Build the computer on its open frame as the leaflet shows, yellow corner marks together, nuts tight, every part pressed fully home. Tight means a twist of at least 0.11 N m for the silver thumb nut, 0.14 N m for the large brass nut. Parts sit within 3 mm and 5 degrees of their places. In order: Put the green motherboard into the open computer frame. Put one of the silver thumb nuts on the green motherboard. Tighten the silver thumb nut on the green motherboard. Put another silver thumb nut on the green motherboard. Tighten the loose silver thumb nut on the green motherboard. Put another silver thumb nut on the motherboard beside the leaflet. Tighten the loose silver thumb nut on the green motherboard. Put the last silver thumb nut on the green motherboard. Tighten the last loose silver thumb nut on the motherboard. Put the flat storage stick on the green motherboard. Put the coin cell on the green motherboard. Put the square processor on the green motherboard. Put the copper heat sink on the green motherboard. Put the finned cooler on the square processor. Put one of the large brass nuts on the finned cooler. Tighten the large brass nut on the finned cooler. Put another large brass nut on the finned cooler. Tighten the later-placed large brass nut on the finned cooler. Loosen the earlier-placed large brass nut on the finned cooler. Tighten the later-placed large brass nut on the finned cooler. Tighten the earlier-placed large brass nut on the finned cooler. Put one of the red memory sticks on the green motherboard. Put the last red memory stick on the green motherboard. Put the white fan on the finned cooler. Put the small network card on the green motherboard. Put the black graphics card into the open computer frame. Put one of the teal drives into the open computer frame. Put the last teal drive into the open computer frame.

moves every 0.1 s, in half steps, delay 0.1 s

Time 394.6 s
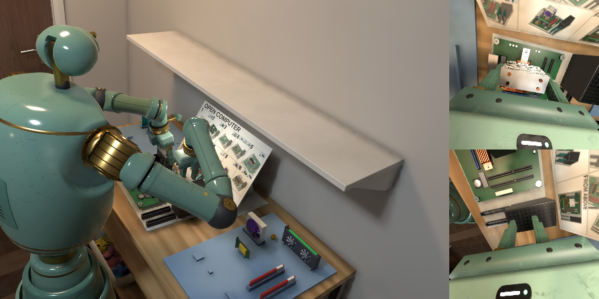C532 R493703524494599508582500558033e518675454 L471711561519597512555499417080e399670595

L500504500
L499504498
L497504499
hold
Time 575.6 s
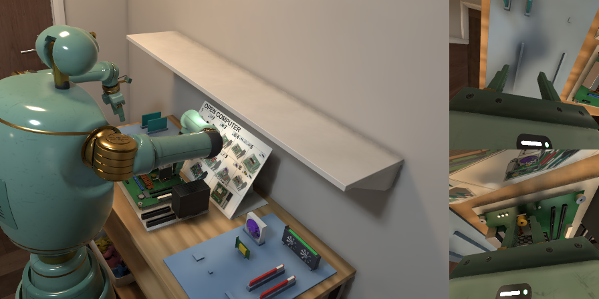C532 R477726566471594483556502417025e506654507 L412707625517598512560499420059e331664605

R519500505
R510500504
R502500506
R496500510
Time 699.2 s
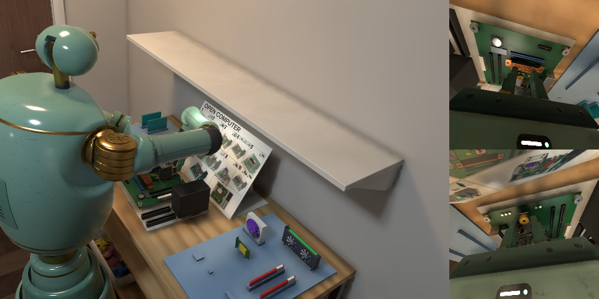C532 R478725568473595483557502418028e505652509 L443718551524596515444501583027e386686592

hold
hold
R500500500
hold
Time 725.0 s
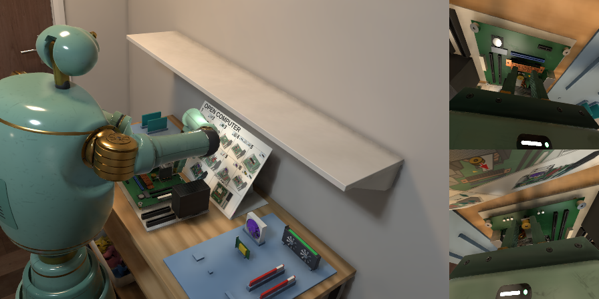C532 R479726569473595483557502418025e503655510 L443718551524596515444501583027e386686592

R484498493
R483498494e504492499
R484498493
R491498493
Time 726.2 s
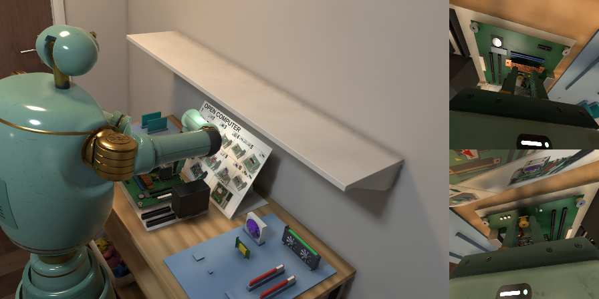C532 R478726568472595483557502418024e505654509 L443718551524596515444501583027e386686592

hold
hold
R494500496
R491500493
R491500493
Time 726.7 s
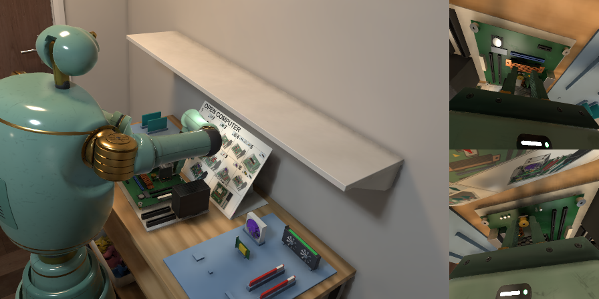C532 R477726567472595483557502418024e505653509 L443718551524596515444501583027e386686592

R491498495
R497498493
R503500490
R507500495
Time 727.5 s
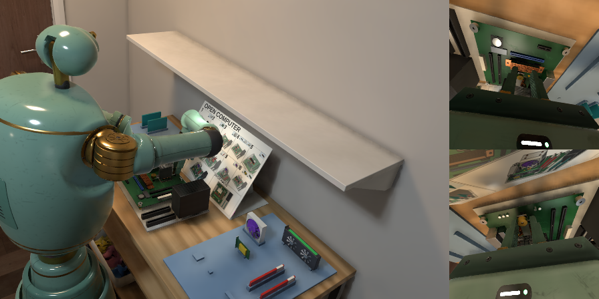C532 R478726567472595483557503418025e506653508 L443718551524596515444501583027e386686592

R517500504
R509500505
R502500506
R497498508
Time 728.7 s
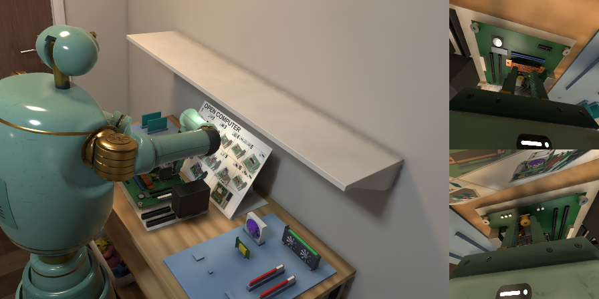C532 R477726568473595483557501418025e504654510 L443718551524596516444501583027e386686592

R496498491
R503498490
R506498489
R507498495
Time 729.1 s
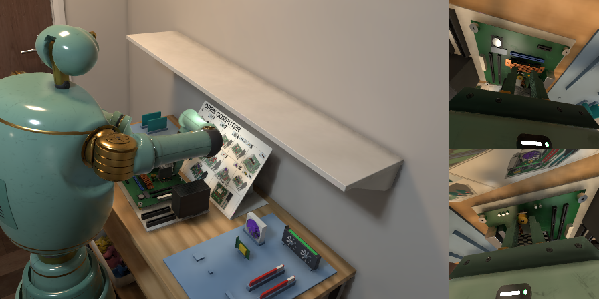C532 R476726566473595483557502418024e506653508 L443718551524596515444501583027e386686592

R508500499
R514500503
R517498506
R517500506
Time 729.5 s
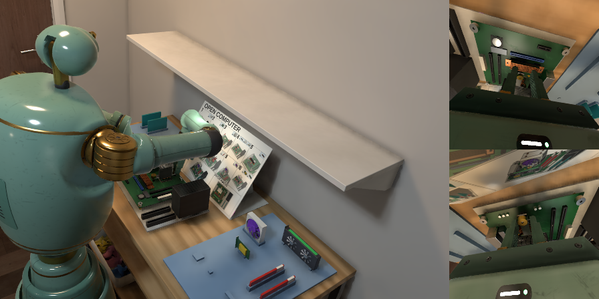C532 R478726567472595483557502418025e506654508 L443718551524596515444501583027e386686592

R515500505
R507500506
R499500507
R493500509
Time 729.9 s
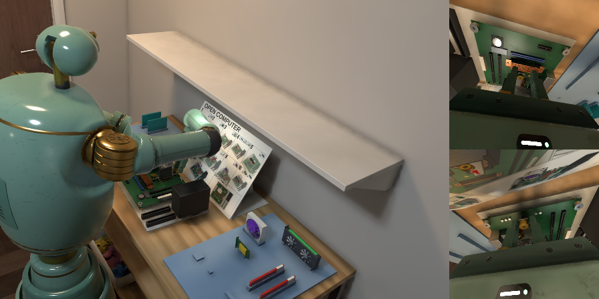C532 R480726568472595483557502418024e505654509 L443718551524596515444501583027e386686592

R493500509
R493500503
R488500498
R485500495
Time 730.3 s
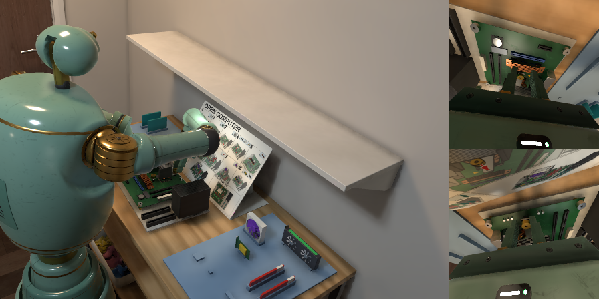C532 R479726569473595483557502418025e503654510 L443718551524596516444501583027e386686592

R483498494
R483498494
R483498496
R491498493
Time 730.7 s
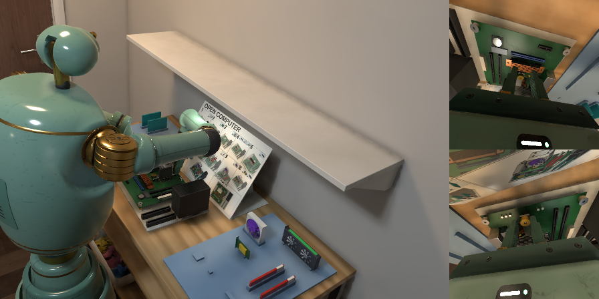C532 R476727568473595483557501418025e504654510 L443718551524596515444501583027e386686592

R496498491
R503498490
R507498491
R509498494
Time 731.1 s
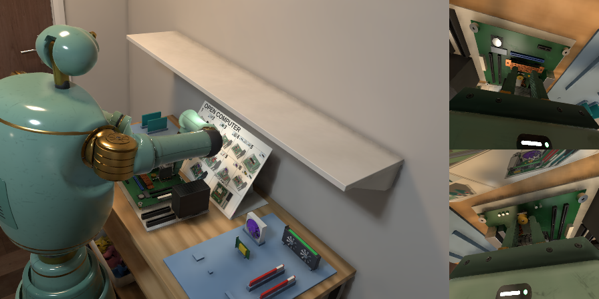C532 R476726566473595483557502418024e506654508 L443718551524596515444501583027e386686592

R509500501
R514500503
R517500504
R517498506
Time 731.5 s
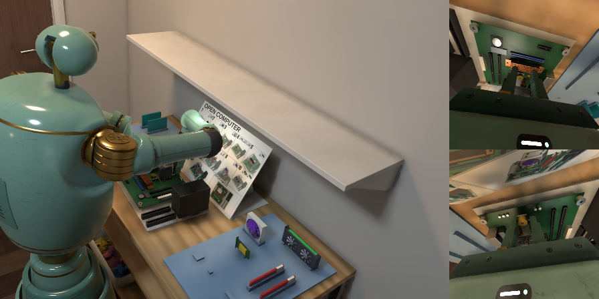C532 R478726567472595483557503418025e506654508 L443718551524596515444501583027e386686592

R515498505
R509498505
R499500507
R493500509
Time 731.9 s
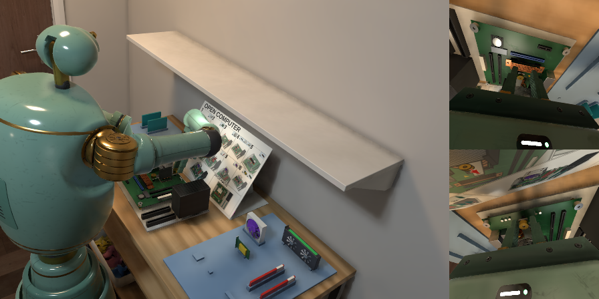C532 R480726568472595483557502418024e505654509 L443718551524596516444501583027e386686592

R493500509
R493500505
R489500500
R486500497
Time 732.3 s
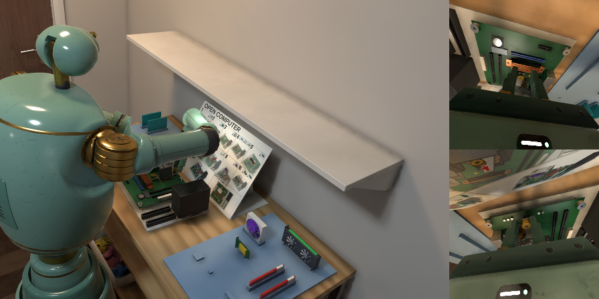C532 R479726569473595483557501418025e503654510 L443718551524596516444501583027e386686592

R483498494
R480498493
R483498494
R491498493
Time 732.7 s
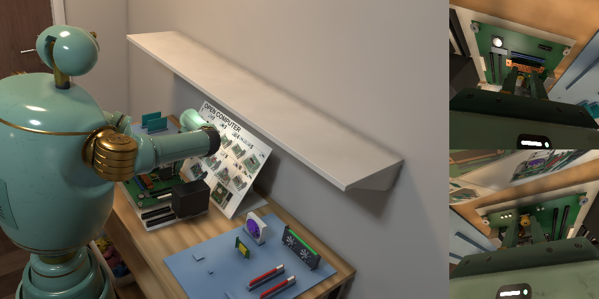C532 R476726568473595483557501418025e504654510 L443718551524596516444501583027e386686592

R498498490
R504498490
R506498489
R507500495
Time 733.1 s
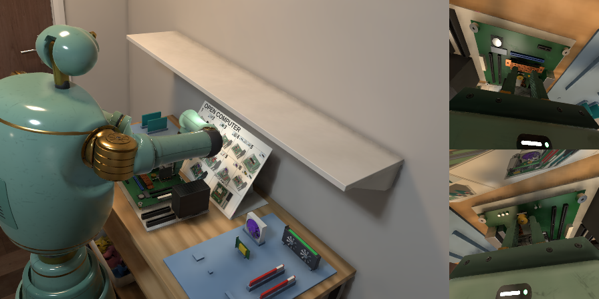C532 R476726566473595483557502418024e506654508 L443718551524596515444501583027e386686592

R509500501
R514500503
R517498504
R517498504
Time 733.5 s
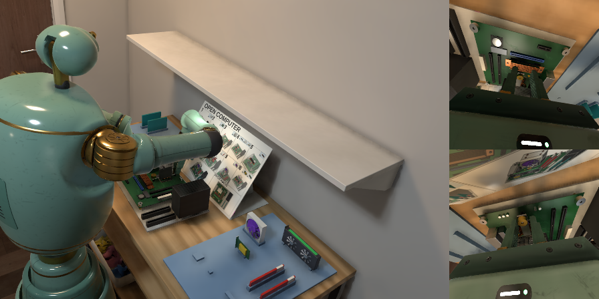C532 R478726567472595483557503418025e506654508 L443718551524596515444501583027e386686592

R517498504
R510500504
R503502507
R495500509
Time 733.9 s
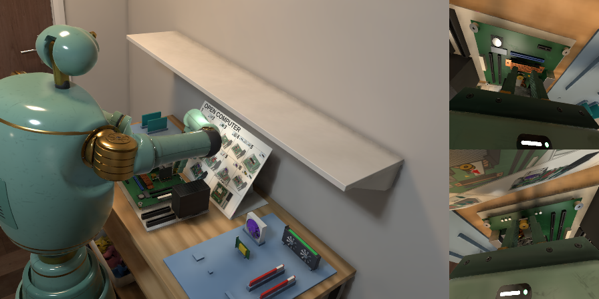C532 R480726568472595483557502418024e505654509 L443718551524596515444501583027e386686592

R490498508
R491498504
R491500499
R485500495
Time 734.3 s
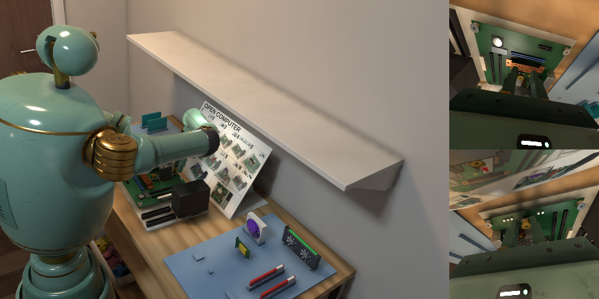C532 R479726569473595483557502418025e503654510 L443718551524596516444501583027e386686592

R483500494
R486498497
hold
hold
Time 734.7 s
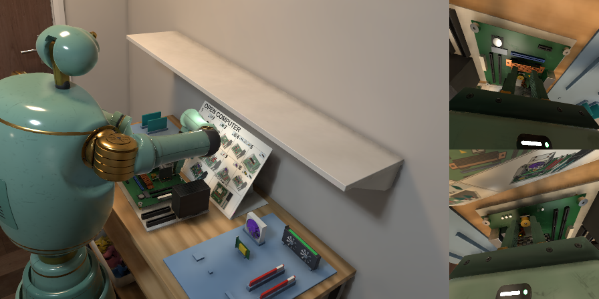C532 R477726568473595483557501418025e504654510 L443718551524596515444501583027e386686592

R489498500
R485500495
R491500493
R496498491
R502498488
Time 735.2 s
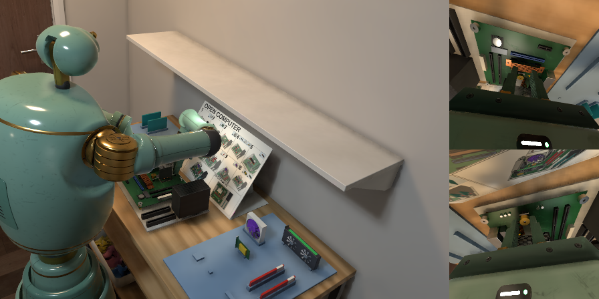C532 R476727567473595483557502418024e505654509 L443718551524596515444501583027e386686592

R506498489
R509498494
R511498500
R514500503
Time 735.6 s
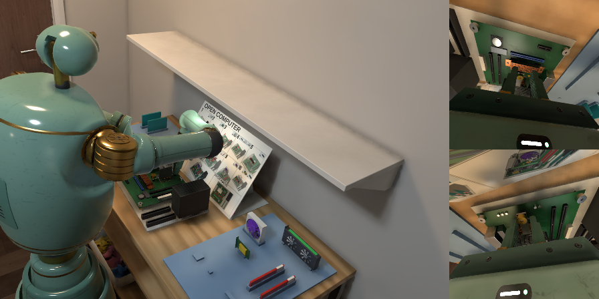C532 R476726566472595483557502418025e506654507 L443718551524596515444501583027e386686592

R517502506
R517500504
R517500504
R511500506
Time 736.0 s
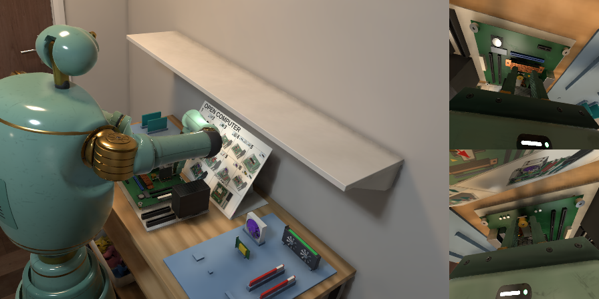C532 R478726567472594483557503418025e505654508 L443718551524596515444501583027e386686592

R503500507
R495500509
R491498510
R491498504
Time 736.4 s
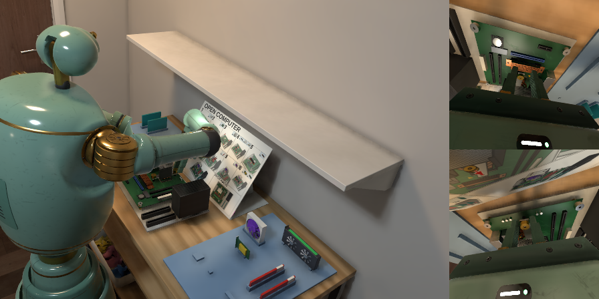C532 R479726569472595483557502418024e504654510 L443718551524596516444501583027e386686592

R491498499
R485498495
R480498493
R480498493
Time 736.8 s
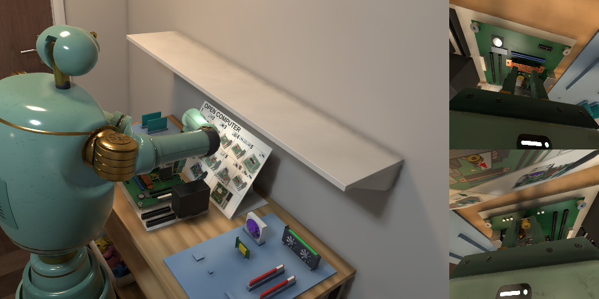C532 R478726569473595483557501418025e504654510 L443718551524596515444501583027e386686592

R483498494
R489498494
R496498491
R501498491
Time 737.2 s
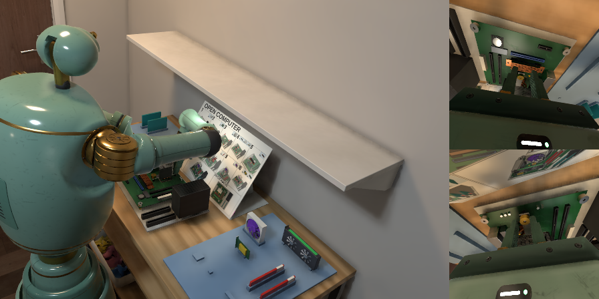C532 R476726567473595483557501418024e505654509 L443718551524596515444501583027e386686592

R507500491
R509500494
R508500499
R514500503
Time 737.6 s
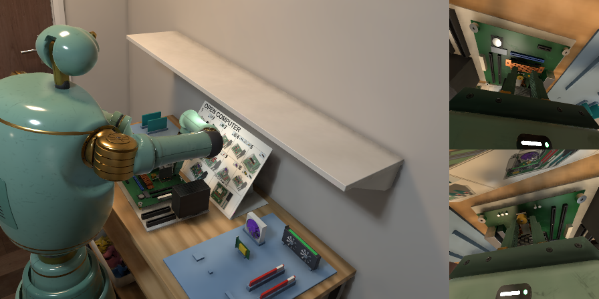C532 R476726566472595483557502418025e506654507 L443718551524596515444501583027e386686592

R517500504
R519500503
R517500506
R511500506
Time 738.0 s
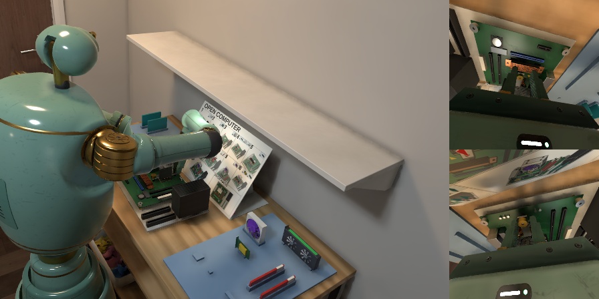C532 R478726567472594483557503418025e505654508 L443718551524596515444501583027e386686592

R503500507
R496498510
R491498510
R491498504
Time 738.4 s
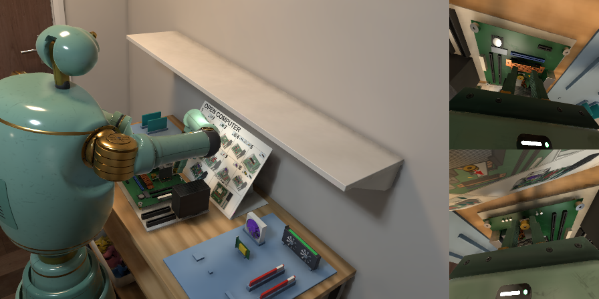C532 R479726569472595483557502418024e504655510 L443718551524596516444501583027e386686592

R489498500
R485498495
R481498495e504492499
R480498493
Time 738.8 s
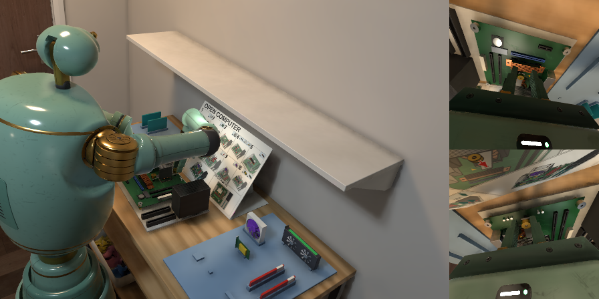C532 R478726569473595483557501418025e504654510 L443718551524596515444501583027e386686592

R483498494
R489498494
R496498491
R503498490
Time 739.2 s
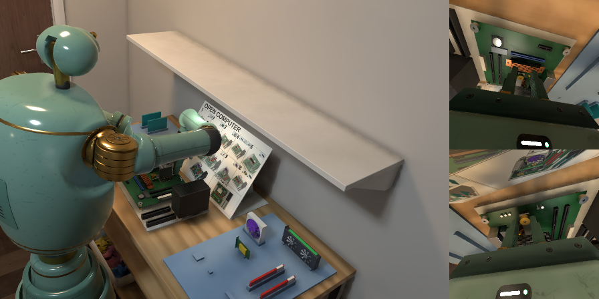C532 R476726567473595483557501418024e505653509 L443718551524596515444501583027e386686592

R506500489
R509500494
R508500499
R514500503
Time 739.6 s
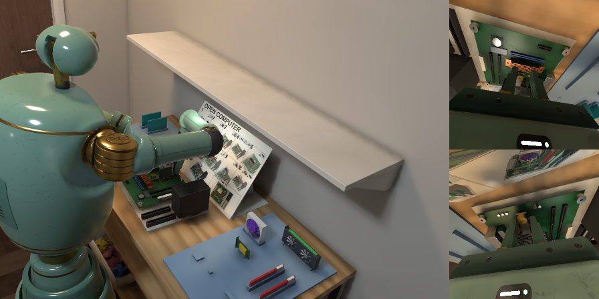C532 R476726566472595483557502418025e506653508 L443718551524596515444501583027e386686592

R517500504
R519500505
R517498506
R511498506
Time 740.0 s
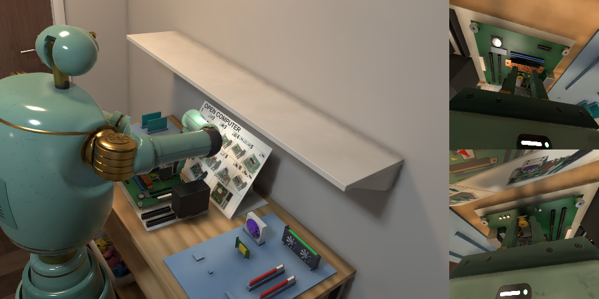C532 R479726567472594483557503418025e505654508 L443718551524596515444501583027e386686592

R503500507
R495500509
R490498508
R491498504
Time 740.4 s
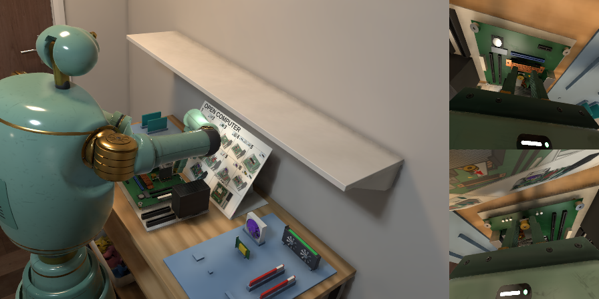C532 R479726569472595483557502418024e504654510 L443718551524596516444501583027e386686592

R491498499
R486498497
R481498495
R480498493
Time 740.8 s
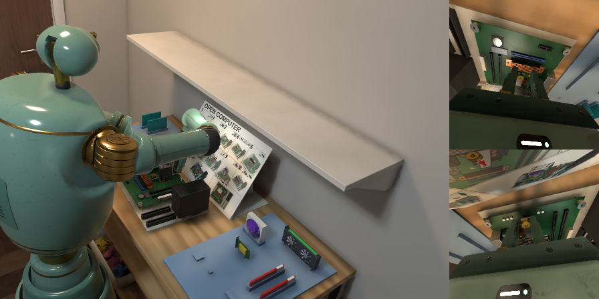C532 R478726569473595483557501418025e504654510 L443718551524596515444501583027e386686592

R481498495
R489498494
R494498491
R500498489
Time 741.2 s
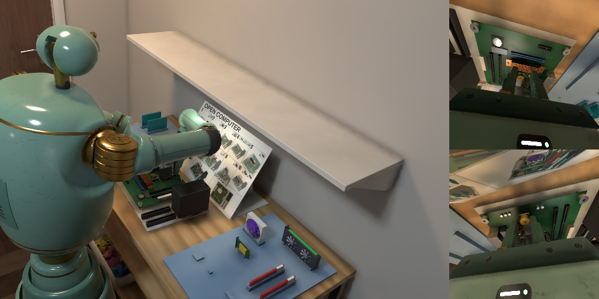C532 R476726567473595483557501418024e505653509 L443718551524596515444501583027e386686592

R506500487
R509500494
R509500501
R514500503
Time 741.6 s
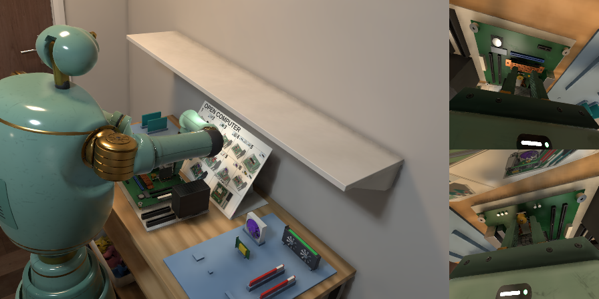C532 R476726566472595483557502418024e506653508 L443718551524596515444501583027e386686592

R517500506
R519500505
R517500506
R509500507
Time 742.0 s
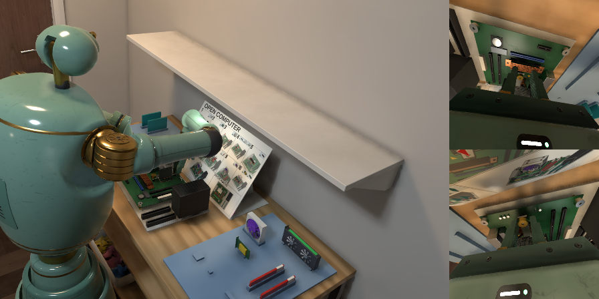C532 R478726567472594483557503418025e505654508 L443718551524596515444501583027e386686592

R501498508
R496498510
R494498511
R493500503
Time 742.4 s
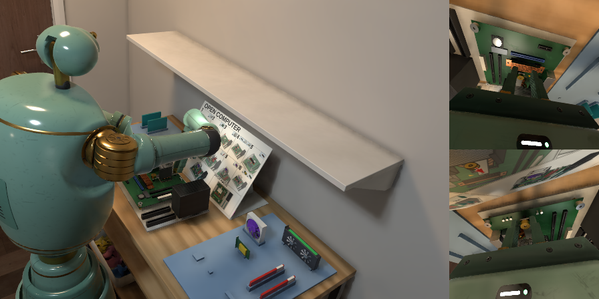C532 R479726569472595483557502418024e504654510 L443718551524596516444501583027e386686592

R489500500
R483498496
R481498495
R483498496
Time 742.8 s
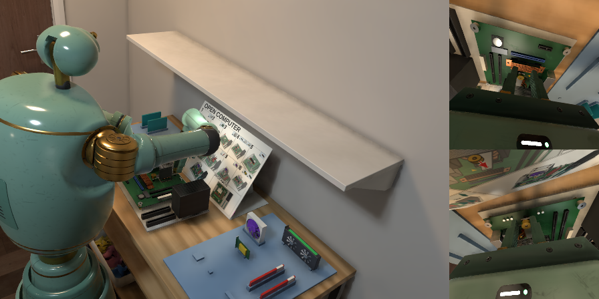C532 R478726569473595483557501418025e504654510 L443718551524596515444501583027e386686592

hold
hold
hold
R488498498
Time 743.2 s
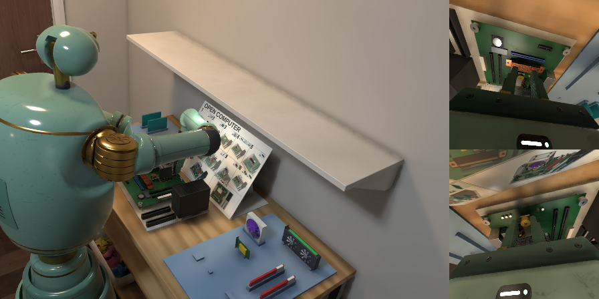C532 R477726568473595483557501418025e504654510 L443718551524596516444501583027e386686592

R485498495
R489498494
R497498493
R503498497
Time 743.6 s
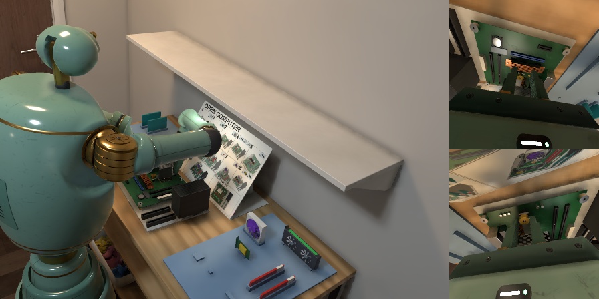C532 R476726567473595483557502418024e505653509 L443718551524596515444501583027e386686592

R507498501
R509500505
R507500506
hold
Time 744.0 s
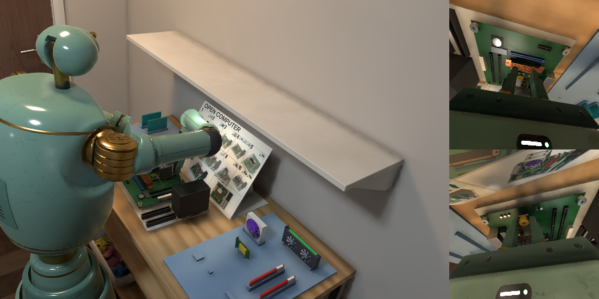C532 R477726568472595483557502418024e505654509 L443718551524596515444501583027e386686592

hold
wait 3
R500498500500500500504
hold
R499500498500500500497
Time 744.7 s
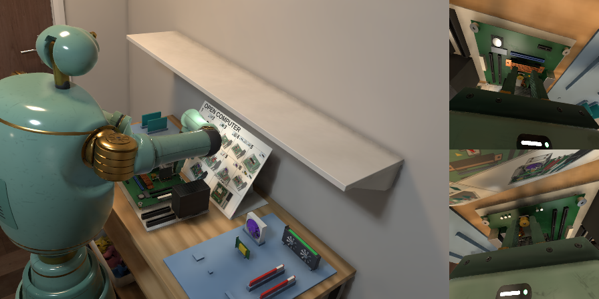C532 R478726568472595483557502418028e505654509 L443718551524596515444501583027e386686592

R499500498
R499500498500496500500
R500498500500488500500
R500498500500478500500
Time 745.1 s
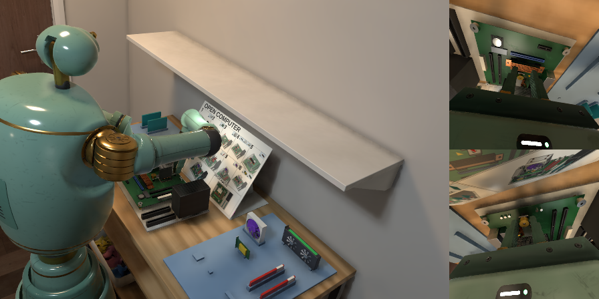C532 R478726568473595482559502419025e505654509 L443718551524596515444501583027e386686592

R500498500500468500500
R501498497500464500500
R499500498500462500500
R498500501500466500500
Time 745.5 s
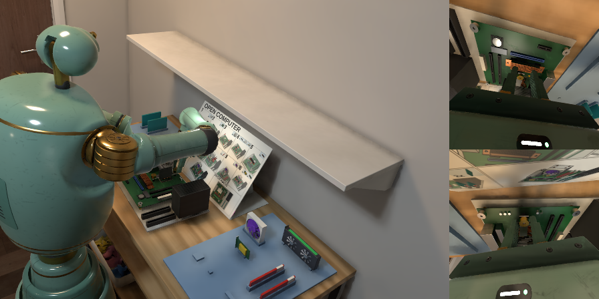C532 R478726568477595476577502436025e502654511 L443718551524596515444501583027e386686592

R499500503499474498500
R500500500499484498500
hold
hold
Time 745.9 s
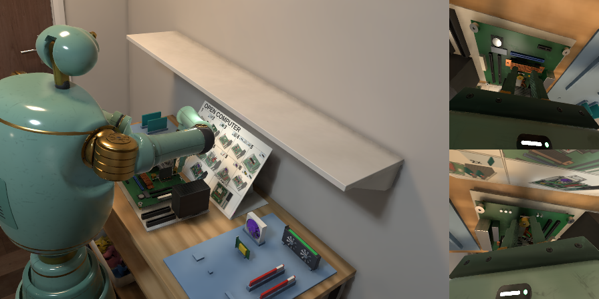C532 R478726568482595472587501450025e499655514 L443718551524596515444501583027e386686592

R497498499502500499475
hold
hold
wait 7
R500498500500508500500
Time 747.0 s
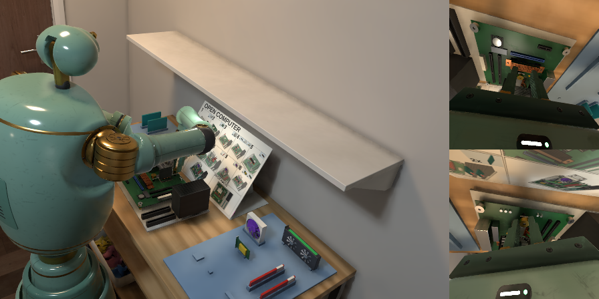C532 R478726568483595473587502450019e500655513 L443718551524596515444501583027e386686592

R500498500501518502500
R500498500501528502500
R500498500498534501500
R497498499498530501500
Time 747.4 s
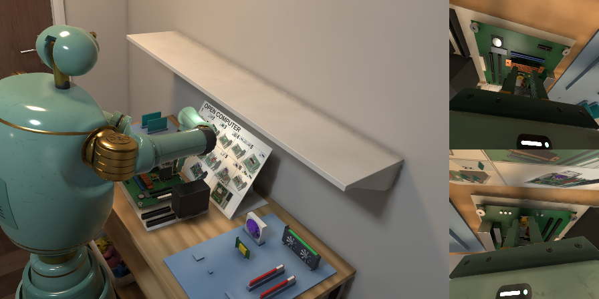C532 R478726568479595476580502440019e501655512 L443718551524596515444501583027e386686592

R497498499500522500500
hold
R498498501500504500500
hold
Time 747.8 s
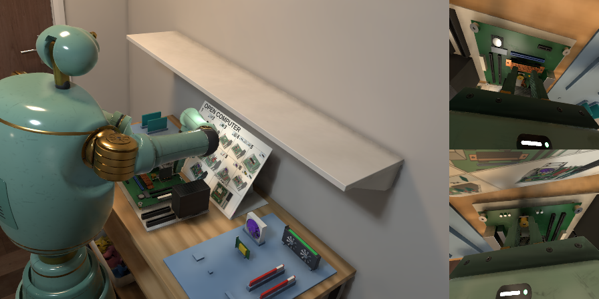C532 R478726568475595479569502428018e503654511 L443718551524596515444501583027e386686592

hold
R498498501500508500500
R498498501500518500500
R497498499500528500500
